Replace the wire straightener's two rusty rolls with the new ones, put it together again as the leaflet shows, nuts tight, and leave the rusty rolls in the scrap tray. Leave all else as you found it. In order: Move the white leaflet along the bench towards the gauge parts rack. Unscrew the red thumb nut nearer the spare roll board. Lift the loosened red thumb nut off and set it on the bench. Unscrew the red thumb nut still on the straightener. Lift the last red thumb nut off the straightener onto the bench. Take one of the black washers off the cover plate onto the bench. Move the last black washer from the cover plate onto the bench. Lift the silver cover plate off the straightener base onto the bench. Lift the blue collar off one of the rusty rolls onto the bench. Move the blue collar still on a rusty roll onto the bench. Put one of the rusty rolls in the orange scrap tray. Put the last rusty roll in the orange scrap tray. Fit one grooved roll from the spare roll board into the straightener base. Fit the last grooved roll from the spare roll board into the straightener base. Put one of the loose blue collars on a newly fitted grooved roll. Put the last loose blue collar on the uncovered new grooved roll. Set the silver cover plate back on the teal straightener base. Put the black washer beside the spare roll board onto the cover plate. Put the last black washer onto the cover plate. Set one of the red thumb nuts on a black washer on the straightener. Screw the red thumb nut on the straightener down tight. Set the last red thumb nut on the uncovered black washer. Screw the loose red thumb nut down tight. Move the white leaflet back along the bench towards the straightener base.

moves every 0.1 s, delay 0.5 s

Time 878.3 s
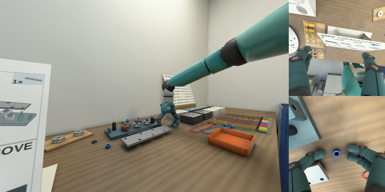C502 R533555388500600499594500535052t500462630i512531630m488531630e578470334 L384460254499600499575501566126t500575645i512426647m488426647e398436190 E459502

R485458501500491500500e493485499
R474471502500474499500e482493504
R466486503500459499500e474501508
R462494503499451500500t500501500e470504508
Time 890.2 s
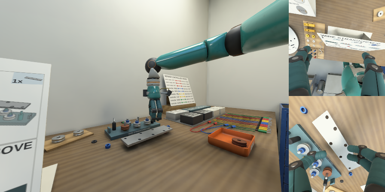C502 R503535361500600499523499403047t500468630i512531631m488531631e572464335 L384460254499600499575501566126t500575645i512426647m488426647e398436190 E459502

R480506504501490500500
R492506503
R498503501500499501500
R500501500
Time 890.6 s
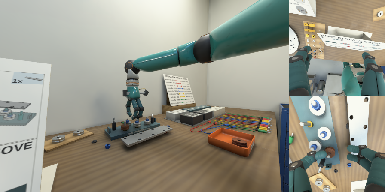C502 R479535366500600499559499420047t500468630i512531631m488531631e549468338 L384460255499600499575501566126t500575645i512426647m488426647e398436190 E459502

hold
hold
hold
R501508500
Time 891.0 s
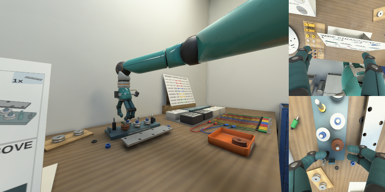C502 R475536367500600499564499423047t500468630i512531631m488531631e543469337 L384460254499600499575501566126t500575645i512426647m488426647e398436190 E459502

R501516499
R501522499
R500523500
R500520500
R500512500
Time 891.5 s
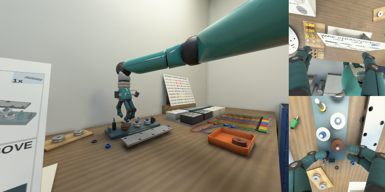C502 R475538367500600499564500423047t500468630i512531631m488531631e543470337 L384460254499600499575501566126t500575645i512426647m488426647e398436190 E459502

R500505500
hold
hold
Rt500503500i500497500m500497500
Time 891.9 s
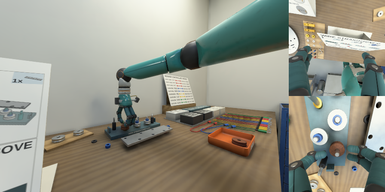C502 R476547367500600499564500423047t500468630i512531631m488531631e543475338 L384460255499600499575501566126t500575645i512426647m488426647e398436190 E459502

Rt500504500i500496500m500496500
R500500500t500504500i500495500m500495500
Rt500506500i500494500m500494500
Ri500494500m500494500
Rt500501500i500494500m500494500
